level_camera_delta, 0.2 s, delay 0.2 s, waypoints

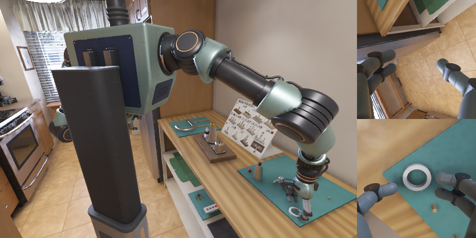R 442 603 504, -1 100 0, 16 0 99, 51, tips 0 -35 132, 12 33 132, -12 33 133. L -313 463 1124, 17 72 68, -22 70 -68, 60, tips 0 39 145, 12 -38 147, -12 -38 146. Base. Camera 1498, -2 37 93, 100 5 0

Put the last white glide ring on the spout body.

R501509500500500500501t500500500i500500500m500501500 L500500500t500500500i500499500m500499500 B500500500
